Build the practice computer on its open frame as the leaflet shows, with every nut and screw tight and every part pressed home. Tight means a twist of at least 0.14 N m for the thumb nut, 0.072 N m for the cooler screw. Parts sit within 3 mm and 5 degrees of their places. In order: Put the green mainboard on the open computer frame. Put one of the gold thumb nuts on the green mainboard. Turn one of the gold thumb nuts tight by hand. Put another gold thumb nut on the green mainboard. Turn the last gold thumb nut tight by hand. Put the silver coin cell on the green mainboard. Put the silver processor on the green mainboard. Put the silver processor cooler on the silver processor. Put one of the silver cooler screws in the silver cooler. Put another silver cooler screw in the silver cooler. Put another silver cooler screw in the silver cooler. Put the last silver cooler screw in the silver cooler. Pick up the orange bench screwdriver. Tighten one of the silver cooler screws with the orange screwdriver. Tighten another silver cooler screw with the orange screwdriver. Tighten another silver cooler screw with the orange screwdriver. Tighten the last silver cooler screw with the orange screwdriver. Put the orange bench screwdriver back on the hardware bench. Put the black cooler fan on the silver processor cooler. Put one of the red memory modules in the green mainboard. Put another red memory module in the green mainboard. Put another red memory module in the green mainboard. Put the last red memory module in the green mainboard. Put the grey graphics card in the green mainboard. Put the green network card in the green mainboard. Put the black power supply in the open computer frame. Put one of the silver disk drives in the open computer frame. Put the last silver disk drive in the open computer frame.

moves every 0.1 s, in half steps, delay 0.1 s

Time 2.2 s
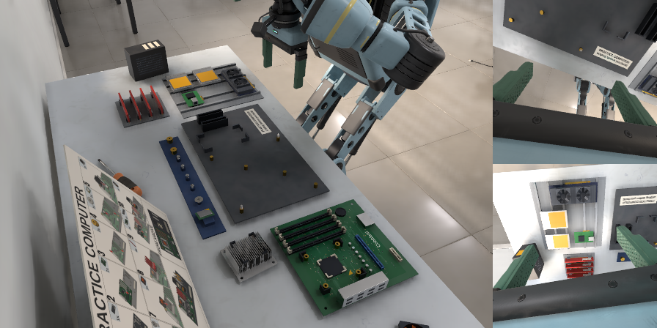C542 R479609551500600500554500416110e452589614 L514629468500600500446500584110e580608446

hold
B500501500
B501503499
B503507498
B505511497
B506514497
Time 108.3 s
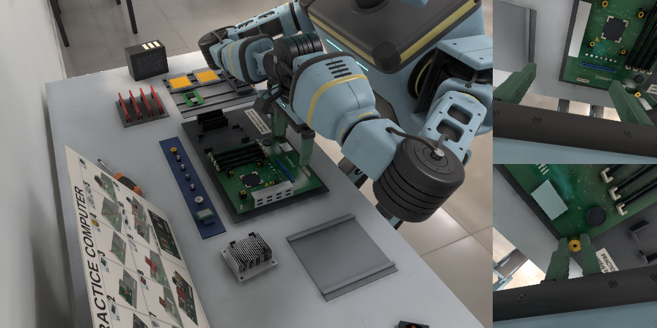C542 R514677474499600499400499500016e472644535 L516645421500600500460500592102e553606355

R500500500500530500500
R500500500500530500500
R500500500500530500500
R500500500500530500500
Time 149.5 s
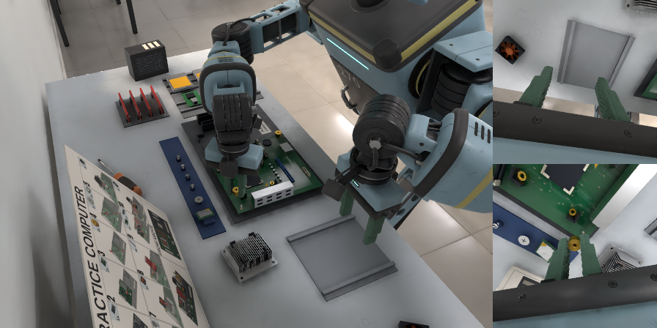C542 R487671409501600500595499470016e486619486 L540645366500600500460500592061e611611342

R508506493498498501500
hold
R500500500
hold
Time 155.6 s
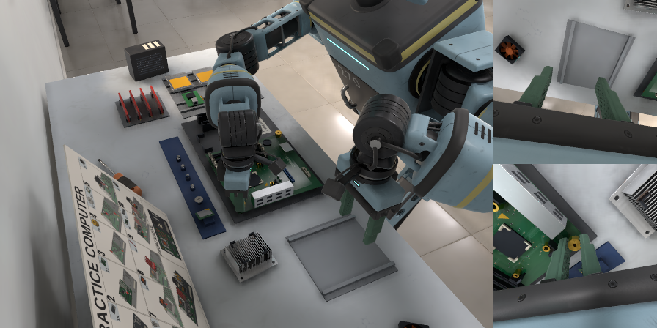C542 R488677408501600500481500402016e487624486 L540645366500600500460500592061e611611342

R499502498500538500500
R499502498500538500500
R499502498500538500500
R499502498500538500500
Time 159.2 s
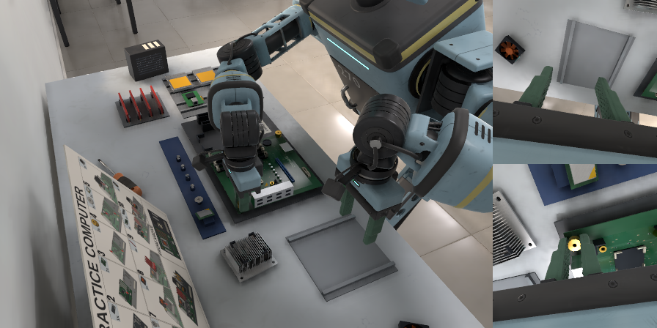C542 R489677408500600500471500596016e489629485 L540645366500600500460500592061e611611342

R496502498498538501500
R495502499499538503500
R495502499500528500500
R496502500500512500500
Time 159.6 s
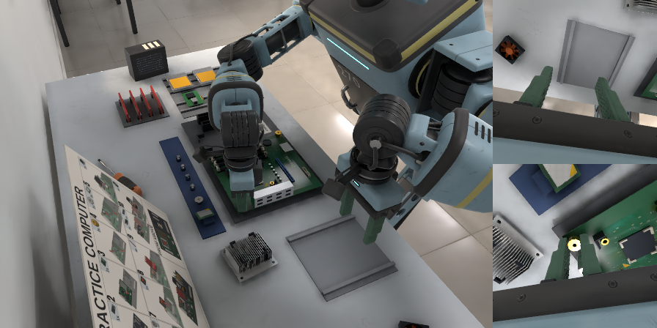C542 R489677408500600500499500600016e489629485 L540645366500600500460500592061e611611342

hold
hold
R500500500500500500500
hold
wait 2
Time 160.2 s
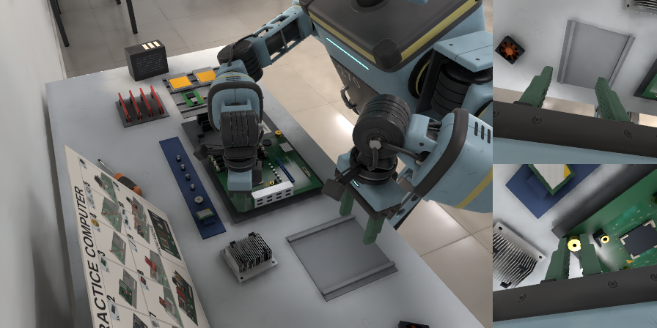C542 R489677408500600500502500600016e489629485 L540645366500600500460500592061e611611342

hold
R500500500500500500515
R500500500500500500506
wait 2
R497500499
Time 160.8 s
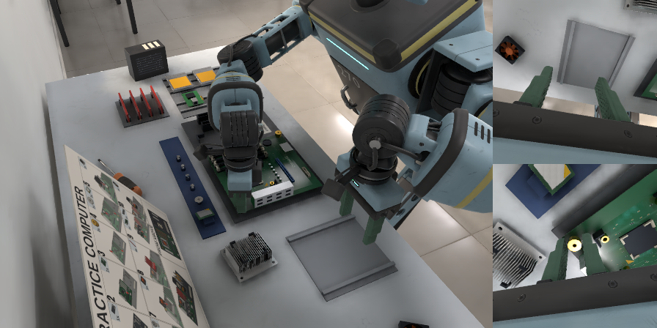C542 R489677408500600500502500600022e489629485 L540645366500600500460500592061e611611342

hold
R497500499499476503500
R497500499501434502500
R497500499500406500500
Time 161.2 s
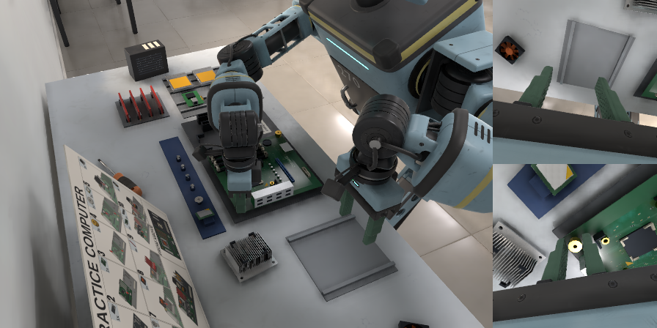C542 R488677408499600500488500599022e489628485 L540645366500600500460500592061e611611342

R500500500500398500500
R500500500500398500500
R502500499502398499500
R500500500502398499500
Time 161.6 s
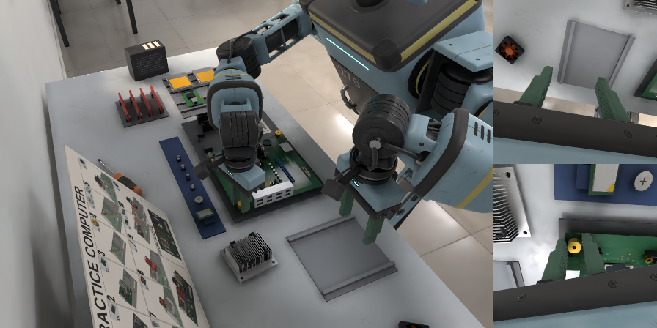C542 R488677408499600500417499555022e488626485 L540645366500600500460500592061e611611342

R500500500500398500500
R498498501500398500500
R500500500500396500500
R500500500500398500500
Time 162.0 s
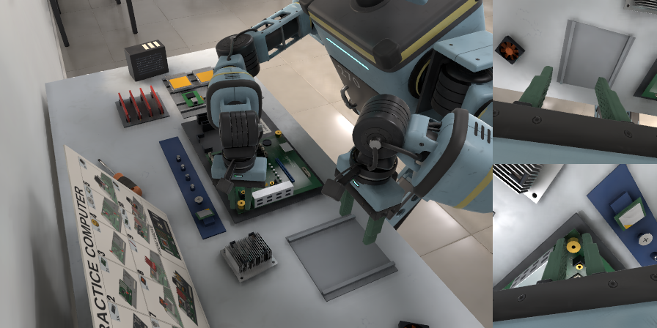C542 R488677408499600500400499490022e487624485 L540645366500600500460500592061e611611342

R500500500500396500500
R500500500502396499500
R500500500502398499500
R502500499500398500500
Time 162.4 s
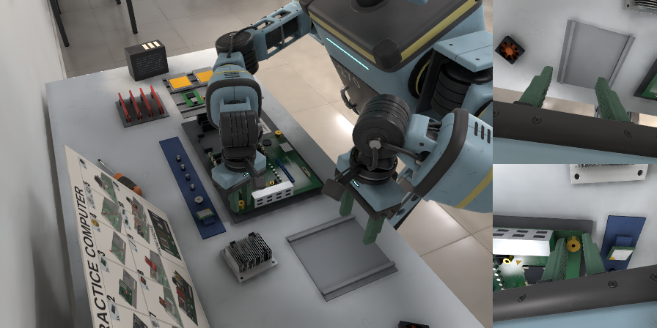C542 R488677408499600500437500422022e487623485 L540645366500600500460500592061e611611342

R500500500500398500500
R500500500500398500500
R500500500500398500500
R500500500501398502500
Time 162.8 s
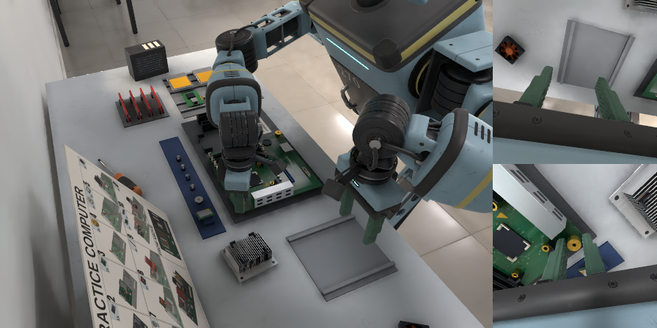C542 R488677408499600500509500400022e487622486 L540645366500600500460500592061e611611342

R500500500501396502500
R500500500502396499500
R500500500502396499500
R500500500500420500500
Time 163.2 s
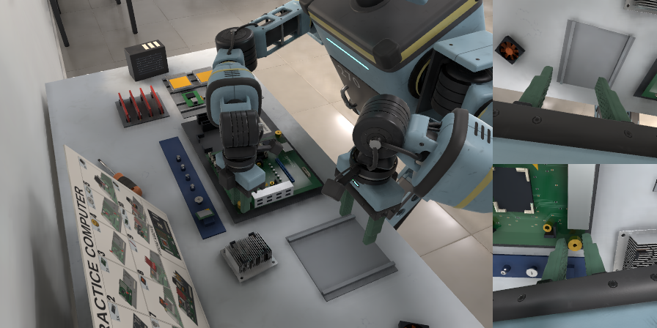C542 R488677408500600500577500436022e487620485 L540645366500600500460500592061e611611342

R502500499500462500500
hold
hold
hold
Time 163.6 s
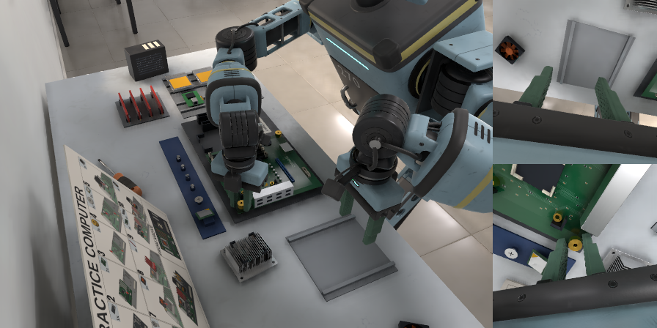C542 R488677408500600500591500459022e487620485 L540645366500600500460500592061e611611342

R500500500500500500495
hold
R498500501500500500495
hold
R498500501500524500500
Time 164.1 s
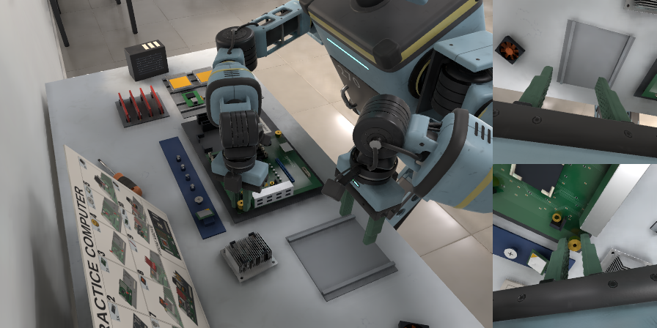C542 R488677408500600500591500459018e487620485 L540645366500600500460500592061e611611342

R498500501500564500500
R498500501500590500505
R498500501500598500500
R498500501500600500500e501512502
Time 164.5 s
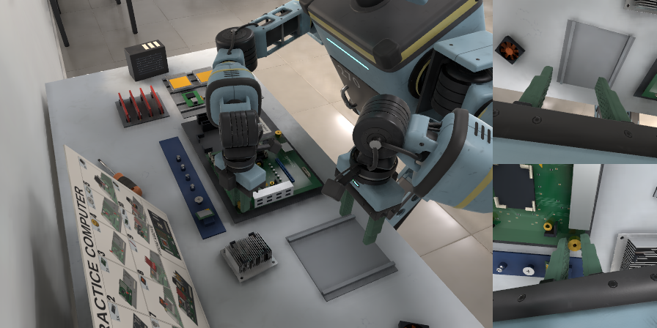C542 R488677408500600500552500415017e487621485 L540645366500600500460500592061e611611342

R498500501498600501500
R498500501498600501500
R500500500500598500500
R500500500500600500500
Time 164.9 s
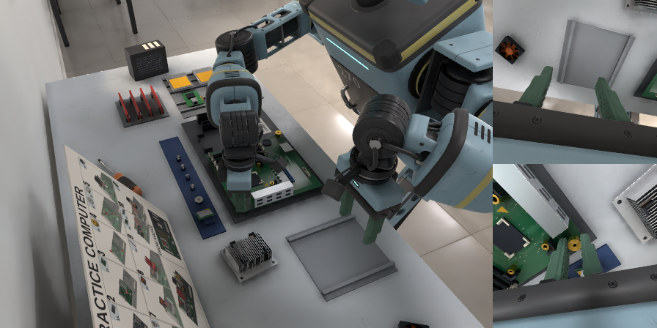C542 R488677409499600500480500402017e487623485 L540645366500600500460500592061e611611342

R500500500498600501500
R499500498498600501500
R499500498498600501500
R499500498498600501500
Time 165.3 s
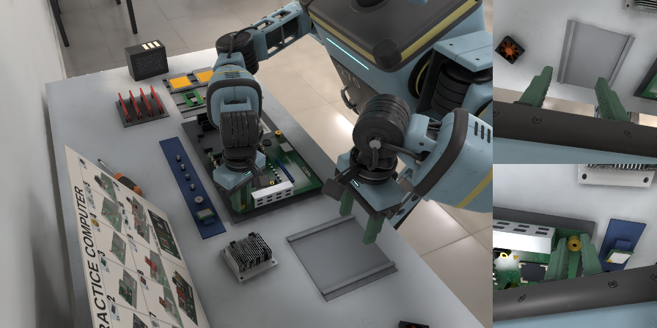C542 R489677409499600500418499443017e487624485 L540645366500600500460500592061e611611342

R499500498498600501500
R498500497498598501500
R498500497498598501500
R498500497498600501500
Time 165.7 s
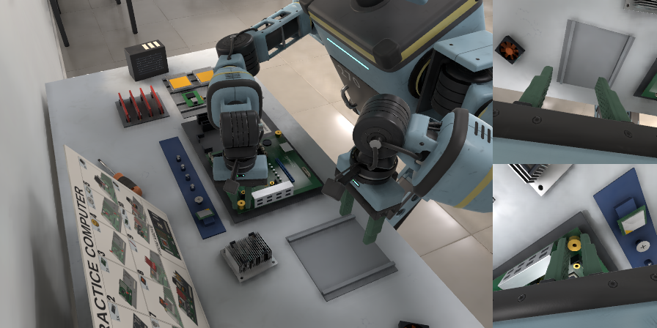C542 R489677409499600501401499515017e488625485 L540645366500600500460500592061e611611342

R495500496498602501500
R496500498498600501500
R497500499498600501500
R497500499498600501500e504516500
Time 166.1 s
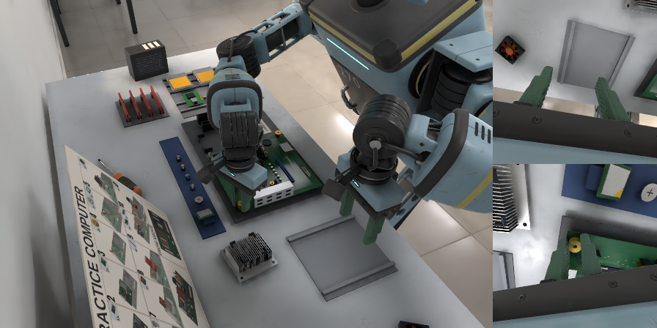C542 R489677408500600500439500579017e488626485 L540645366500600500460500592061e611611342

R498500501500598500505
R498500501500600500500
R498500501500600500500
R498500501500598500500
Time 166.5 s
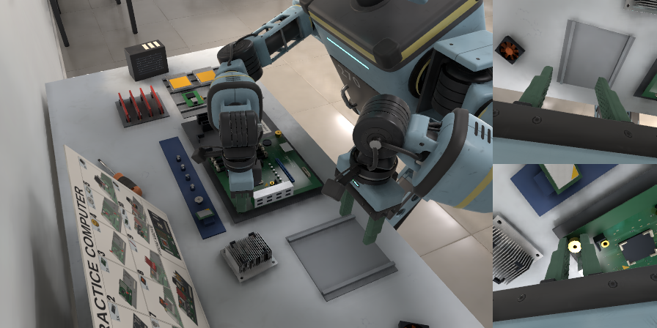C542 R488677408500600500510500600016e489629485 L540645366500600500460500592061e611611342

R500500500498600501500
R500500500498600501500
R499500498500600500500
R499500498500578500500
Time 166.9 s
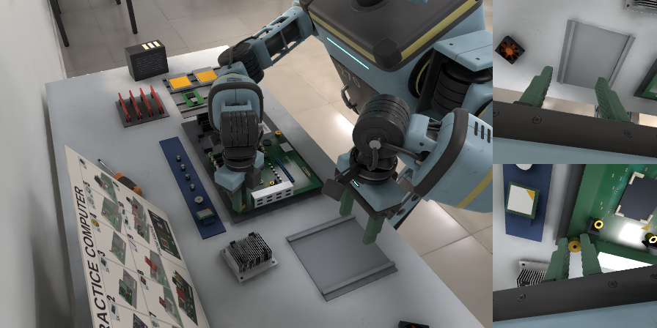C542 R488677408500600500576500565016e490632485 L540645366500600500460500592061e611611342

R499500498500536500500
hold
hold
R500500500500500500500
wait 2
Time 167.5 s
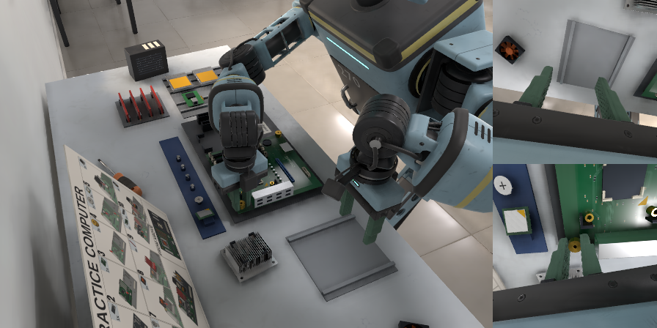C542 R488677409500600501585500552016e490632485 L540645366500600500460500592061e611611342

hold
R500500500500500500515
R500500500500500500505
hold
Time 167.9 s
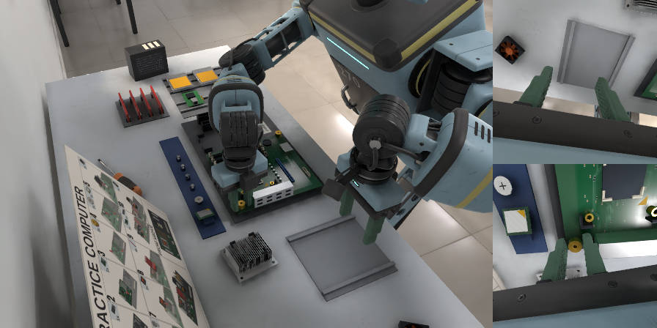C542 R488677409500600501585500552022e490632485 L540645366500600500460500592061e611611342

R499500498
R499500498498496501500
R499500498498464501500
R500502500500426500500
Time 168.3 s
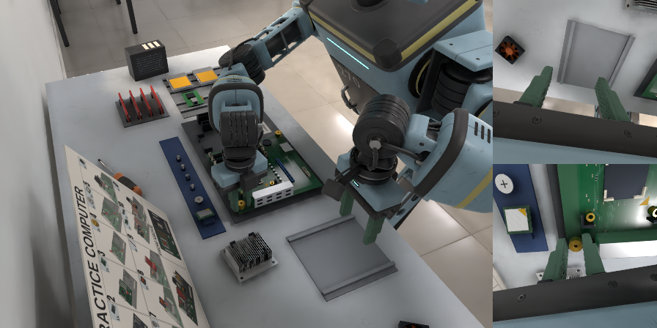C542 R488678408499600500579501561021e490632485 L540645366500600500460500592061e611611342

R500500500502406499500
R500500500502402499500
R499500498500400500500
R499500498500400500500
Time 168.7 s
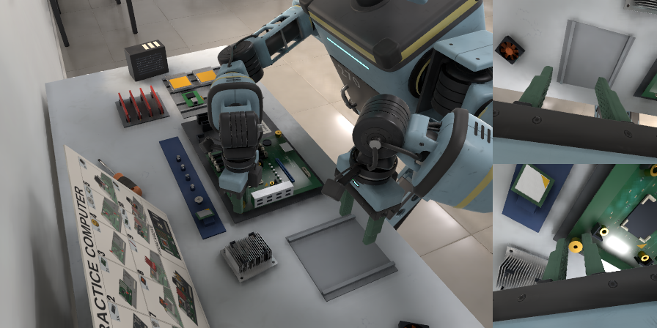C542 R488678408500600500518500598021e489629485 L540645366500600500460500592061e611611342

R498500501500400500500
R501500502500402500500
R500500500501402502500
R502500499500400500500
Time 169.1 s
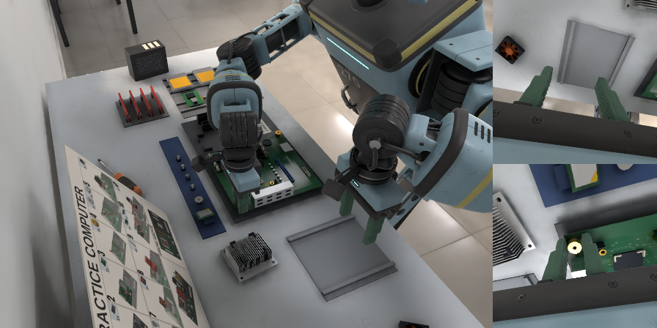C542 R488678408499600500445499584021e488627485 L540645366500600500460500592061e611611342

R500500500500400500500
R500500500502400499500
R500498500502400499500
R500500500500402500500
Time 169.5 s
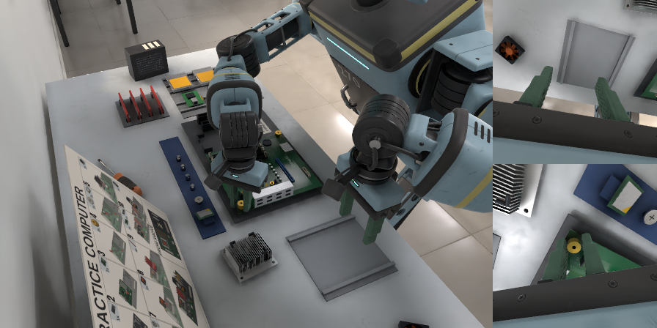C542 R488678408499600500401499514021e488625485 L540645366500600500460500592061e611611342

R500500500500402500500
R502500499500400500500
R502500499500400500500
R499500498500400500500
